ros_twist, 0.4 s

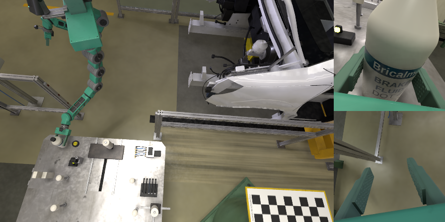R 413 -230 299, 50 0 -87, 0 -100 0, 62. L 510 687 72, 47 87 -17, 88 -47 0, 70. Base. Camera -165 1204 1562, -19 -33 -92, -94 32 8

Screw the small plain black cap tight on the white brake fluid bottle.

right_twist: {linear: {x: 0.000, y: 0.000, z: 0.000}, angular: {x: 0.00, y: 0.00, z: 0.00}}
right_gripper: {position: 0.062}
left_twist: {linear: {x: 0.001, y: 0.001, z: -0.002}, angular: {x: -0.01, y: 0.02, z: 0.00}}
left_gripper: {position: 0.088}
cmd_vel: {linear: {x: 0.000, y: 0.000}, angular: {z: 0.000}}
